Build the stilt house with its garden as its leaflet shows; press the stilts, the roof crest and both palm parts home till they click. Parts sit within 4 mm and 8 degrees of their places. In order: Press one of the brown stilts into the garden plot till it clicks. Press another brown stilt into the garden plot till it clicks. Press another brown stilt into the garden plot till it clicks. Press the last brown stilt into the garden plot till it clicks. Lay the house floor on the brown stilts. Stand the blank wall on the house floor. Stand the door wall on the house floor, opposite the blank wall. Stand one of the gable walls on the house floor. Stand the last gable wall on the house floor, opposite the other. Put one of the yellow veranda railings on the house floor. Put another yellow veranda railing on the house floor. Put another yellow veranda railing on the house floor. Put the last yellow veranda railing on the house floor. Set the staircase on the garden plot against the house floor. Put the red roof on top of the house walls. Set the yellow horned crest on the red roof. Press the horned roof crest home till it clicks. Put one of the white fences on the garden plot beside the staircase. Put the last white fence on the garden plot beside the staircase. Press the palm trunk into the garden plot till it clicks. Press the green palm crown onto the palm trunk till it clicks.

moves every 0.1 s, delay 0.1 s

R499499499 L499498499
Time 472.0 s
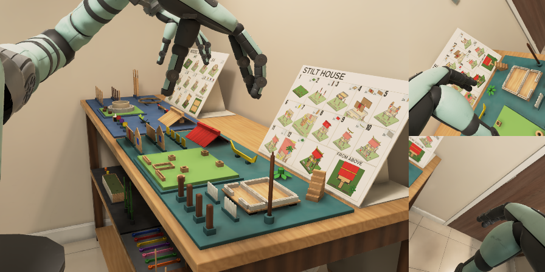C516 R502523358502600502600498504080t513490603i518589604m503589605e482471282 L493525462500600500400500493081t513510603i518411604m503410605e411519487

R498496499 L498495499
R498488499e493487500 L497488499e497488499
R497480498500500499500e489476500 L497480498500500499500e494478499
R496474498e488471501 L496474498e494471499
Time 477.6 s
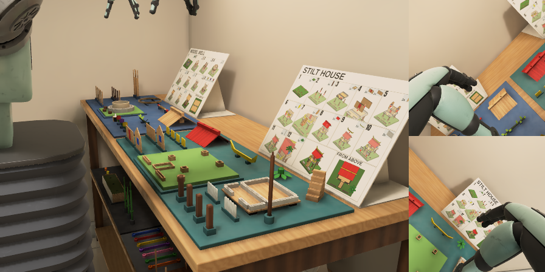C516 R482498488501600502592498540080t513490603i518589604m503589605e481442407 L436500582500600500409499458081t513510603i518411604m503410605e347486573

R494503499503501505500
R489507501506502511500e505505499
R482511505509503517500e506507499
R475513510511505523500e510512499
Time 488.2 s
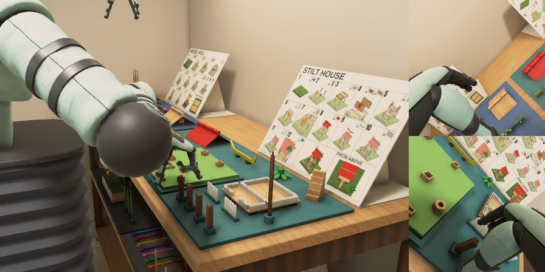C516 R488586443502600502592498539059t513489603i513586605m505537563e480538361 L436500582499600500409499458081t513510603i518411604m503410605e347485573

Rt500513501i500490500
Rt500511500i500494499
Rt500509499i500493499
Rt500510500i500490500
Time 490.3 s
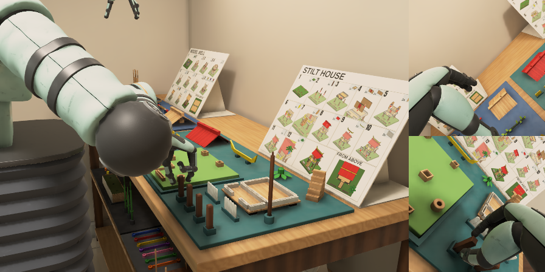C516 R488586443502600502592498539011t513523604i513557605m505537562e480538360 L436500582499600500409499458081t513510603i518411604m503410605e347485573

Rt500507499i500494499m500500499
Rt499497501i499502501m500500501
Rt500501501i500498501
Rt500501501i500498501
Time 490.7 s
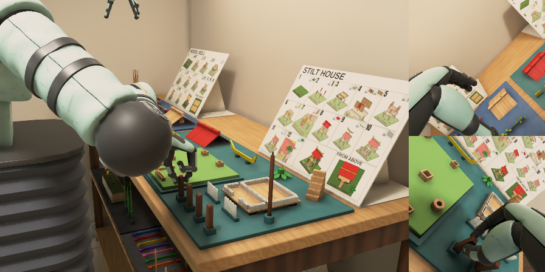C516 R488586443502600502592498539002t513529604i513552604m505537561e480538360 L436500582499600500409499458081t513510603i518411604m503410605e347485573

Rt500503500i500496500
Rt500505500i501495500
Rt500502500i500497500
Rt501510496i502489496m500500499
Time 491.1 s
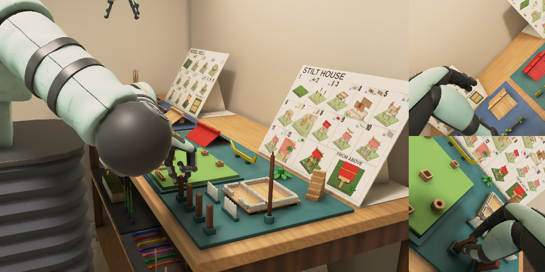C516 R488586443502600502592498539001t513530605i513550606m505537562e480538360 L436500582499600500409499458081t513510603i518411604m503410605e347485573

R500499499t503520491i504480490m500500497
Rt503526487i505476487
Rt503525488m500500497
Rm500500497
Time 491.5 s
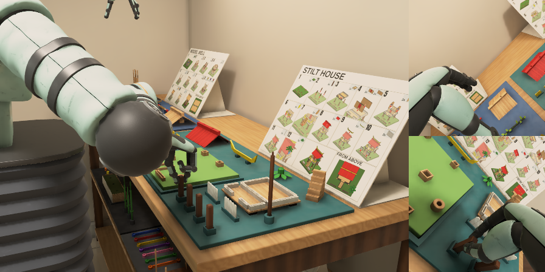C516 R488586443502600502592498539000t513531604i513548605m505537560e480537360 L436500582499600500409499458081t513510603i518411604m503410605e347485573

hold
Rm500500497
hold
R499498499
R499493499m500500498
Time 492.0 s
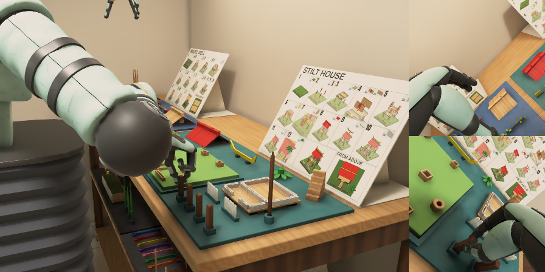C516 R488586443502600502592498539000t513532604i513548605m505537556e480537360 L436500582499600500409499458081t513510603i518411604m503410605e347485573

R500488499
R500482500
R500478501m500501498
R500478504
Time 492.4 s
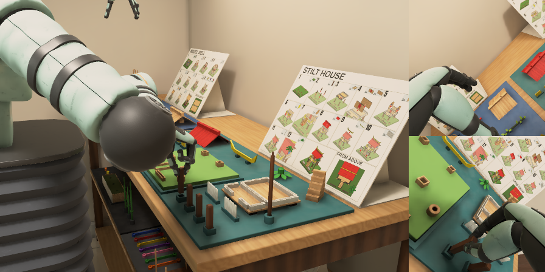C516 R488581443502600502592498539000t513532604i513548605m506537554e481536360 L436500582499600500409499458081t513510603i518411604m503410605e347485573

R501482507
R502487514
R504491520e512502523
R505495527
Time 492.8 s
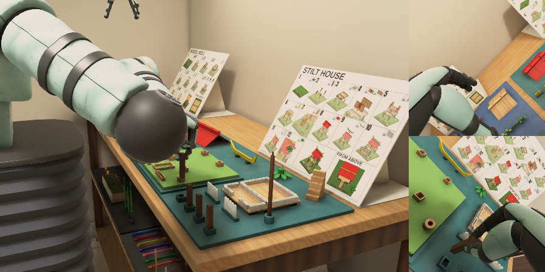C516 R490574450501600502592498539000t512532604i513548605m506538553e486535368 L436500582499600500409499458081t513510603i518411604m503410605e347486573

R506498532
R506498535
R506498536
R506498536
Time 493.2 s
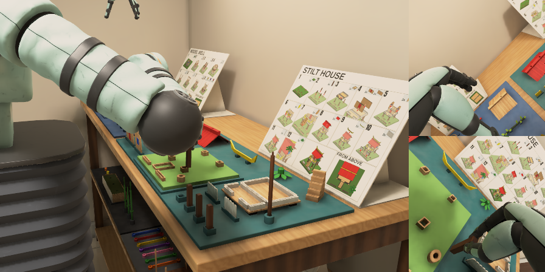C516 R493574465501600501592498539000t512532604i513548605m506538553e490538384 L436500582499600500409499458081t513510603i518411604m503410605e347486573

R506498536
R506498537
R507498537
R507498537501501499500
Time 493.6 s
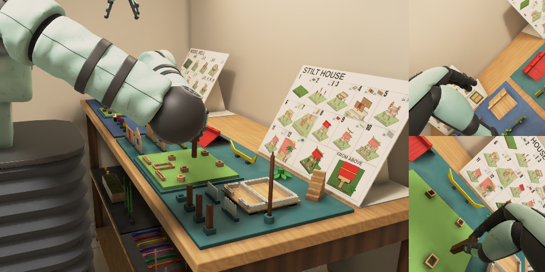C516 R496573482501600501592498539000t512532604i513548605m506538553e491538400 L436500582499600500409499458081t513510603i518411604m503410605e347486573

R507498536e499494534
R506498535
R506498532
R506498528502500499500t505525488
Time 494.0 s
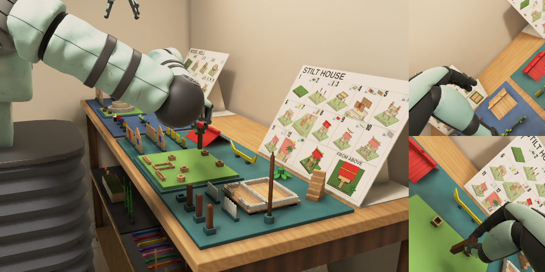C516 R499573496502600501593498538000t512532604i513548605m506538553e490536412 L436500582499600500409499458081t513510603i518411604m503410605e347486573

R505498524
R504500520501500499500
R503502517
R502506511
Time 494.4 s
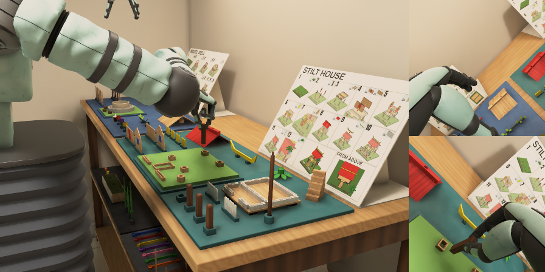C516 R501574507502600502593497538000t513532604i513548605m506538553e488534423 L436500582499600500409499458081t513510603i518411604m503410605e347486573

R502509505
R501508501
R500506499
hold
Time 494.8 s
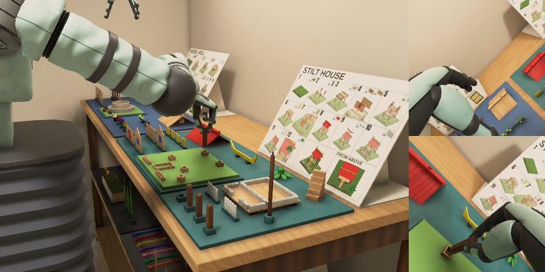C516 R502578510503600502593497538000t513532604i513548605m506538553e486535426 L436500582499600500409499458081t513510603i518411604m503410605e347486573

hold
hold
R498500499501500498500
R498500499501500497500
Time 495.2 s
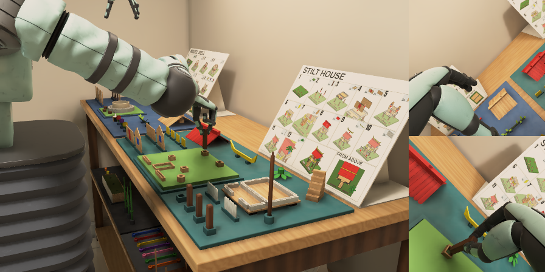C516 R502578510503600502593496538000t513532604i513548605m506538553e486535426 L436500582499600500409499458081t513510603i518411604m503410605e347486573

R499501498
R499501498
R500502499
R500502499
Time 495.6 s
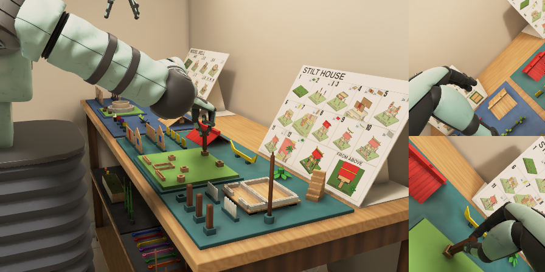C516 R502580510505600503592494538000t513532604i513548605m506538553e486536425 L436500582499600500409499458081t513510603i518411604m503410605e347486573

R499503498
R499503498
R500503499
R500502499
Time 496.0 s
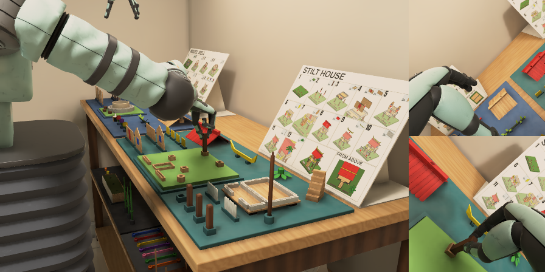C516 R502582510505600503592494538000t513532604i513548605m506538553e485536425 L436500582499600500409499458081t513510603i518411604m503410605e347486573

R499502499
R499502499
R499502498e501498501
R499501498
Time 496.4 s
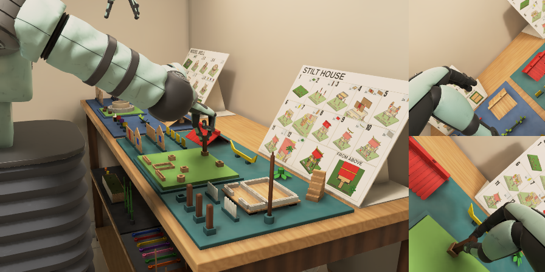C516 R502583510505600503592494538000t513532604i513548605m506538553e485536425 L436500582499600500409499458081t513510603i518411604m503410605e347486573

R499501499
R499502499
hold
hold
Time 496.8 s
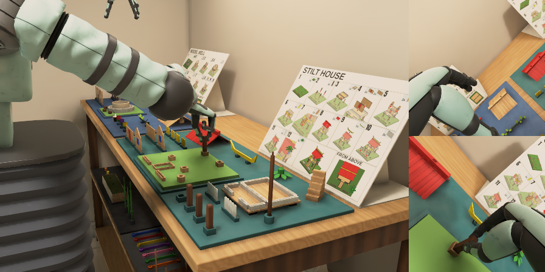C516 R501583510506600503592494538000t513532604i513548605m506538553e485536425 L436500582500600500409500458081t513510603i518411604m503410605e347486573

hold
R500500499t503519492i503483492
R500498499t502514495i502487495
R499498499t502511496i500490496
R499498499t501508497i499492497
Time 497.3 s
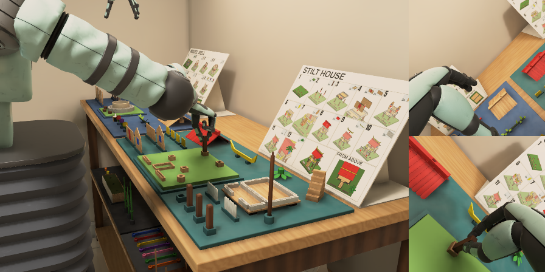C516 R502583510505600503592494538000t514531604i514548605m506538552e485536426 L436500582499600500409499458081t513510603i518411604m503410605e347486573

R499497499t501507498i500494498
R499496499t501505499i501495499m500500501
R500495499t501505499i501496499m500499502
R500496498t501504499i501496499
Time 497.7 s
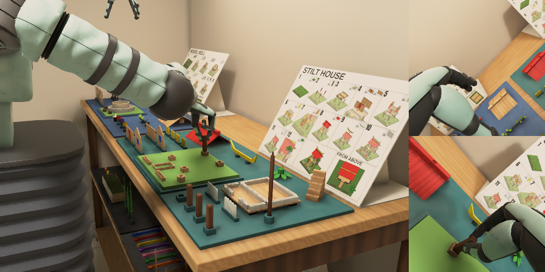C516 R501583510505600503592494538000t514531604i513549605m506538553e485536425 L436500582499600500409499458081t513510603i518411604m503410605e347486573

R500497498i500497499m500499503
Rt500503499
R499498499m500500502
Rm500500502
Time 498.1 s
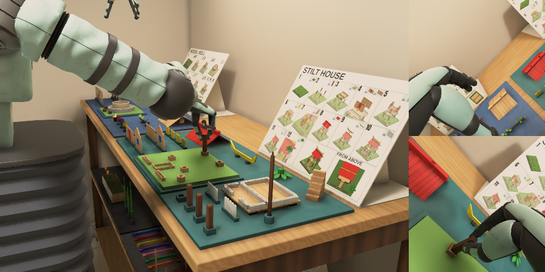C516 R502582510505600503592494538000t514531604i513550605m506537556e486536425 L436500582499600500409499458081t513510603i518411604m503410605e347486573

Rt501506498i501494498
Rt502518493i503483493
Rt504529484i506471484m500500499
Rt505535478i508466478m500500498
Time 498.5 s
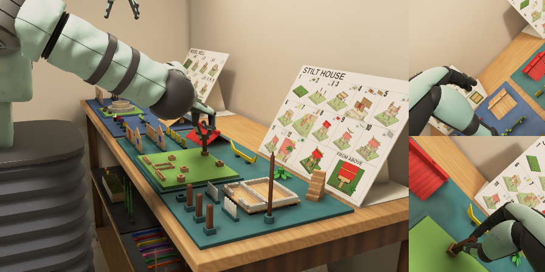C516 R501582510505600503592494538000t514532604i513549605m506537557e486536425 L436500582499600500409499458081t513510603i518411604m503410605e347486573

Rm500500497
R500497499
R500495499t504533480m500500498
R499493498m500501498
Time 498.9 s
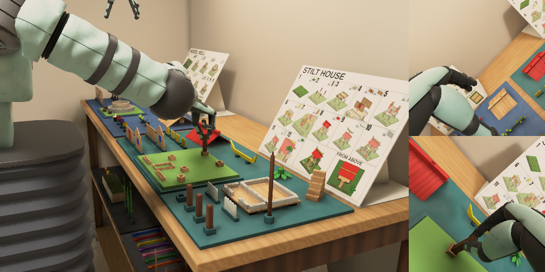C516 R502581510505600503592494538000t514533604i513549605m506537554e486536425 L436500582499600500409499458081t513510603i518411604m503410605e347486573

R499493498
R499494498
R500495499
R500497499
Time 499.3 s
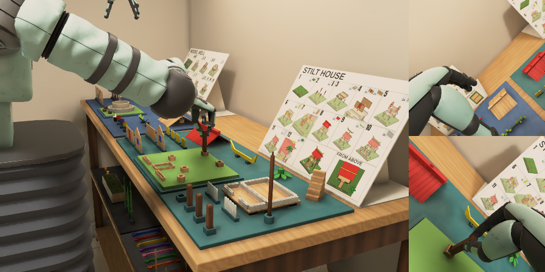C516 R502579510505600503592494538000t514533604i513549605m506538553e486535425 L436500582499600500409499458081t513510603i518411604m503410605e347486573

hold
hold
R499498497503497498500
R499499497504494497500
R499500497503495498500
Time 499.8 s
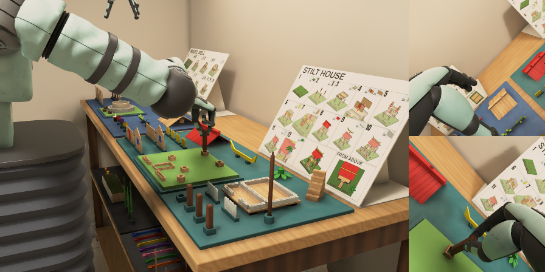C516 R502579510507600506591491540000t514533604i513549605m506538553e487536423 L436500582499600500409499458081t513510603i518411604m503410605e347486573

R499500498
R499500499
R499502500
R499503499
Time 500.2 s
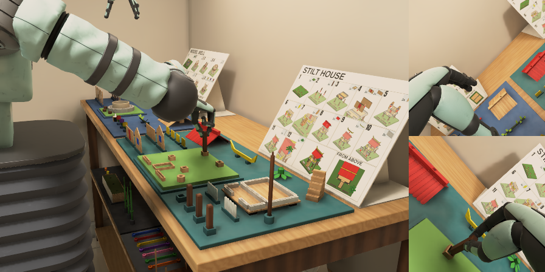C516 R501580509508599508590490543000t514533604i513549605m506538553e487536422 L436500582499600500409499458081t513510603i518411604m503410605e347486573

R500502499
R500502498
R499503498
R500503499
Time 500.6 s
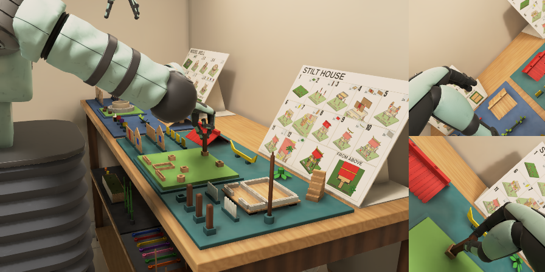C516 R501582509508599508590490543000t514533604i513549605m506538553e487537422 L436500582499600500409499458081t513510603i518411604m503410605e347486573

R500503499i508466477
R499502498
R499502498
R499503499
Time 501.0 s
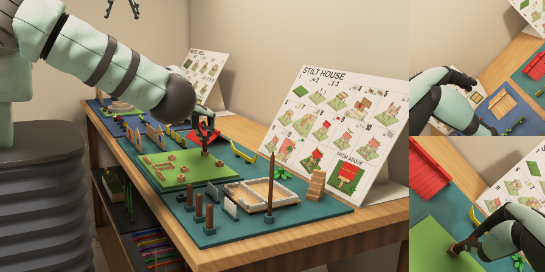C516 R501583509508599508590490543000t514533604i513549605m506538553e486537422 L436500582499600500409500458081t513510603i518411604m503410605e347486573

R500504499
hold
hold
hold
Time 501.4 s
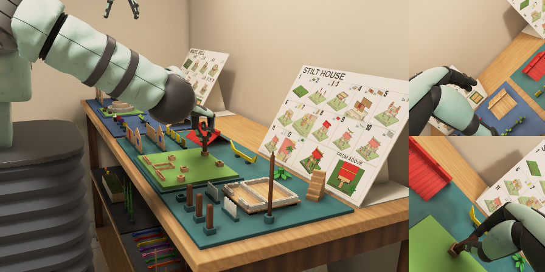C516 R501584509508599508590489543000t514533603i513549605m506538553e486537422 L436499581500600500409500458081t513510603i518411604m503410605e347486573

hold
hold
R499502498
R499501498
R500500499
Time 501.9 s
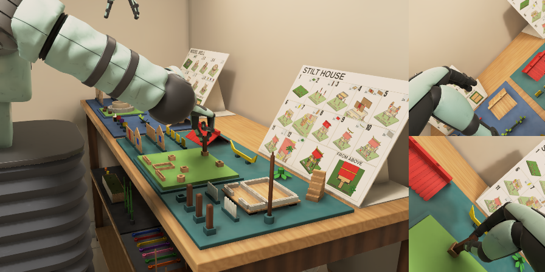C516 R501583509508599508590489543000t514533603i513549605m506538553e486537422 L436500582499600500409499458081t513510603i518411604m503410605e347486573

R500499499
R499499498
hold
hold
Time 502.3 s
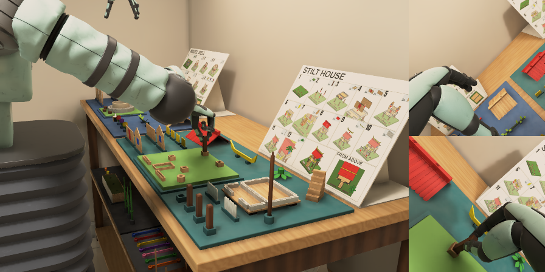C516 R501583509508599508590490543000t513533604i514549605m506538552e486537422 L436500582499600500409499458081t513510603i518411604m503410605e347486573

Rt502530483i507468480
Rt501524488i505473486m500500499
Rt500517493i504480491
Rt499510496i502486494
Rt499507498i502489496
Rt499505498i502491497
R500498499t498504499i501493498m500500501
R499497499t498503499i501494498m500500502
R499496498t498502499i500495498m500500503
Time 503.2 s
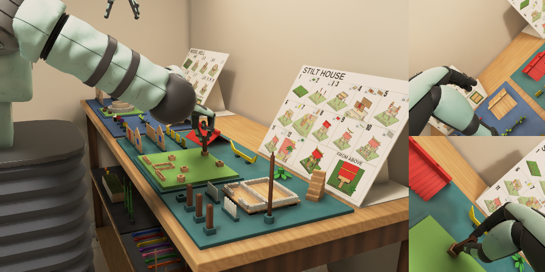C516 R502583510508599507590490543000t513531604i513550605m506538553e486537422 L436500582499600500409499458081t513510603i518411604m503410605e347486573

R499496498i501496499
R499496499t500502500m500499503
hold
Rt501502500i500496499m500500502
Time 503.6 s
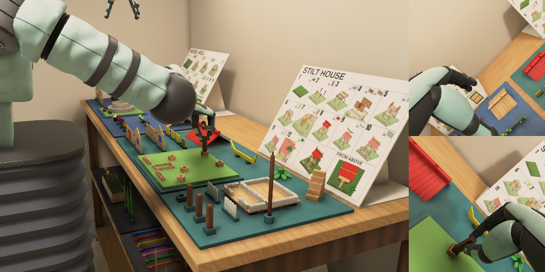C516 R501582509508599508590490543000t512530605i514550606m506537557e486537422 L436500582499600500409499458081t513510603i518411604m503410605e347486573

Rm500500502
Rt500501499i500497499
Rt500501500i501499500m500500499
Rt500499500i501500500
Rt500499500i500501500
Rt500498500i500502500
Rt500497500i500503500
Rt500493500i500505500m500500501
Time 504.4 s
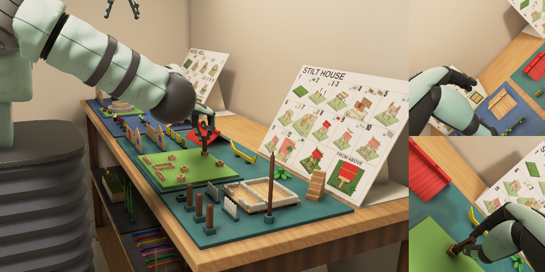C516 R501582510508599508590490543003t512529605i514552606m506537557e486537422 L436500582499600500409499458081t513510603i518411604m503410605e347486573

Rt500492500i499506500m500499503
Rt501493500m499500504
Rt501496500m499500504
Rm500500502
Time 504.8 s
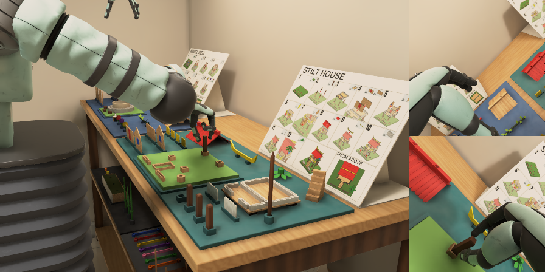C516 R501582510508599508590490543014t512520605i513559606m505536561e486537422 L436500582499600500409499458081t513510603i518411604m503410605e347486573

Rm500500502
R500498498
R500493498e503495501
R499488499
R499483498
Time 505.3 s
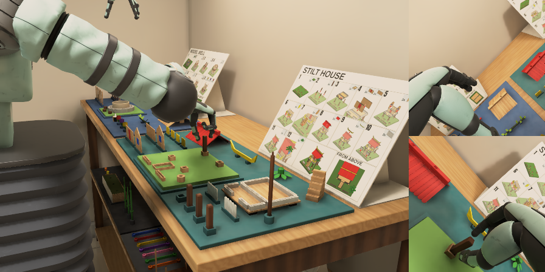C516 R502581509508599508590490543015t512520605i513559606m505536562e487536422 L436500582499600500409499458081t513510603i518411604m503410605e347486573

R499481495
R499484490
R498490484
R498494477
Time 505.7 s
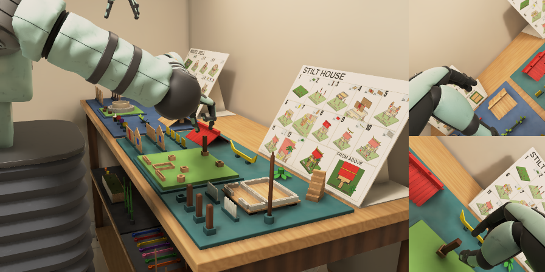C516 R501574507508599508590489543015t512520605i513559606m505536562e489535420 L436500582499600500409499458081t513510603i518411604m503410605e347486573

R497497471
R496499466e506503471
R496499462499501501500
R496499460
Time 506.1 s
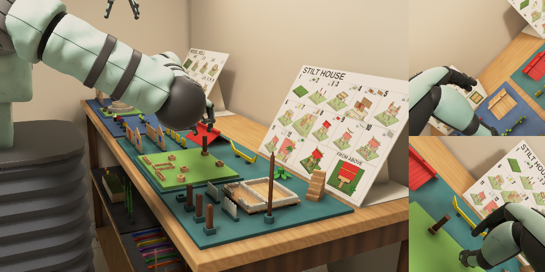C516 R500573492508599508590490543015t512520605i513559606m505536562e491537406 L436500582499600500409499458081t513510603i518411604m503410605e347486573

R495500460
R496500460499500501500
R496499460498501502500e500496465
R496499460
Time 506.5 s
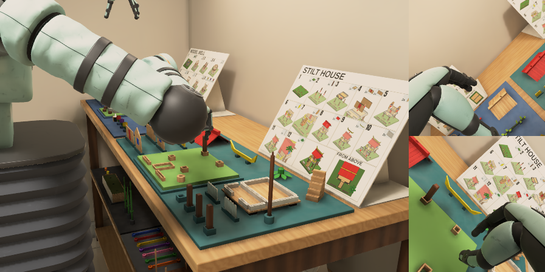C516 R498574477507600507590491542015t512520605i513559606m505536562e491538393 L436500582500600500409499458081t513510603i518411604m503410605e347486573

R495499461
R495500461498501502500
R496500461
R497499461499501502500
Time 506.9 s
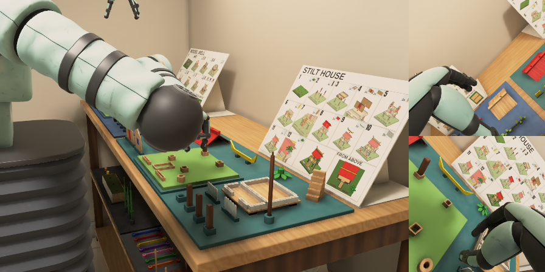C516 R496574460505600505591494541015t513520605i513559606m505536562e490535377 L436500582500600500409500458081t513510603i518411604m503410605e347486573

R497499461e493484463
R497499463499501501500
R497499466498501501500
R497500470
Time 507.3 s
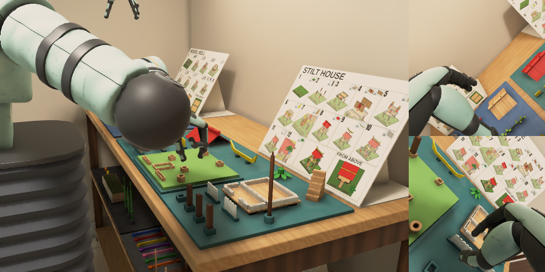C516 R494573442503600504591496540015t512520605i513559606m505536562e485528357 L436500581499600500409499458081t513510603i518411604m503410605e347486573

R497501474499500501500
R498505479499500501500
R498511484
R499516490
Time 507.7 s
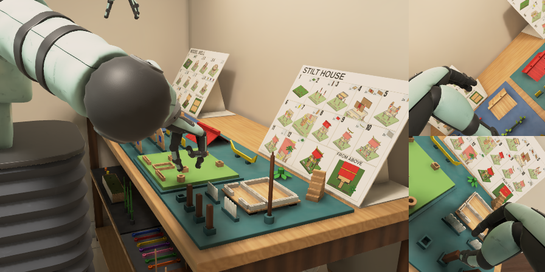C516 R493576432502600503592497540015t512520605i513559606m505536562e480523349 L436500581500600500409500458081t513510603i518411604m503410605e347486573

R499518495
R499516498
R499514499
R499510499
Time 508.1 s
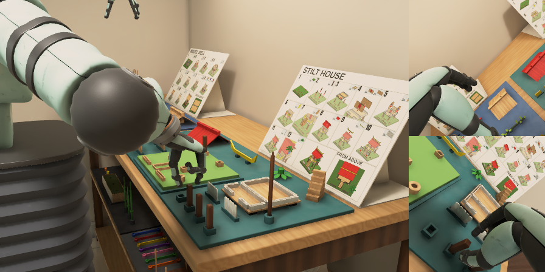C516 R493584431502600502592497540015t512520605i513559606m505536562e477527348 L436500582499600500409499458081t513510603i518411604m503410605e347486573

R499506499
hold
hold
hold
R500500500
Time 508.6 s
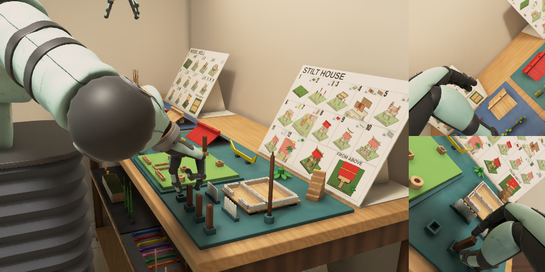C516 R493586431502600503592497540015t512520605i513559606m505536562e477528348 L436500582499600500409499458081t513510603i518411604m503410605e347486573

R500500501t500501500i500497500
R500500501t500502500
hold
hold
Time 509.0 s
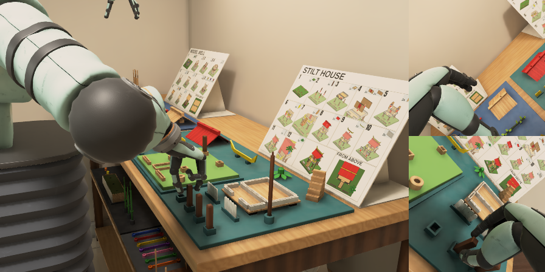C516 R493587432502600503592497540012t513521605i513556606m505536562e477529348 L436500582499600500409499458081t513510603i518411604m503410605e347486573

Rt500503500i500495500
Rt500505500i500493500
Rt500505500i500492500
Rt500505500i501492500
Rt500505500i501492499
